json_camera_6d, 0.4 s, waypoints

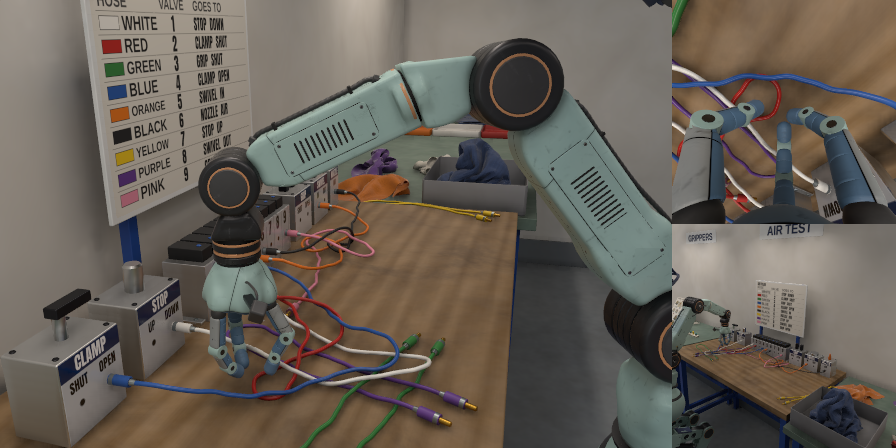R -123 187 816, 1 95 30, -99 -3 13, 22, tips 0 -34 146, 10 6 146, -9 5 146. Base. Camera 461, -1 -95 -30
{"arm": {"position": [-0.123, 0.187, 0.816], "rotation": [-0.132, 0.302, -0.944, -0.991, -0.027, 0.130], "gripper": 0.022, "thumb": [0.000, -0.034, 0.146], "index": [0.010, 0.006, 0.146], "middle": [-0.009, 0.005, 0.146]}, "base": [0.000, 0.000, 0.000]}

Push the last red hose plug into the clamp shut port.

{"arm": {"position": [-0.122, 0.209, 0.824], "rotation": [-0.132, 0.301, -0.944, -0.991, -0.029, 0.129], "gripper": 0.022, "thumb": [0.000, -0.034, 0.146], "index": [0.011, 0.006, 0.146], "middle": [-0.009, 0.005, 0.146]}, "base": [0.000, 0.000, 0.000]}
